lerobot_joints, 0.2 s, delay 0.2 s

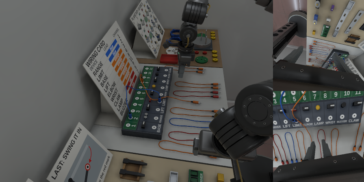R joints 110 15 -116 108 -64 6 -8, 510 -115 136, 11 2 -99, 16 -99 0, 22. L joints 140 76 -126 123 -75 34 51, 379 393 243, 0 -42 -91, 100 0 0, 100. Torso joints 710. Base. Camera 469 762 739, 23 -75 -63, -97 -23 -8
{"right_j1.pos": 109.9, "right_j2.pos": 15.2, "right_j3.pos": -116.0, "right_j4.pos": 108.1, "right_j5.pos": -63.6, "right_j6.pos": 6.0, "right_j7.pos": -7.8, "right_grip.pos": 20, "left_j1.pos": 140.2, "left_j2.pos": 75.8, "left_j3.pos": -126.1, "left_j4.pos": 122.7, "left_j5.pos": -75.3, "left_j6.pos": 33.6, "left_j7.pos": 51.1, "left_grip.pos": 91, "t1.pos": 709.7, "forward.pos": 0.0, "left.pos": 0.0, "turn_left.pos": 0.0}

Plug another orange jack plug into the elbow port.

{"right_j1.pos": 102.8, "right_j2.pos": 9.8, "right_j3.pos": -114.2, "right_j4.pos": 101.4, "right_j5.pos": -65.8, "right_j6.pos": 17.8, "right_j7.pos": 0.0, "right_grip.pos": 20, "left_j1.pos": 140.2, "left_j2.pos": 75.8, "left_j3.pos": -126.1, "left_j4.pos": 122.7, "left_j5.pos": -75.2, "left_j6.pos": 33.5, "left_j7.pos": 51.2, "left_grip.pos": 91, "t1.pos": 710.7, "forward.pos": 0.1, "left.pos": 0.0, "turn_left.pos": 0.0}
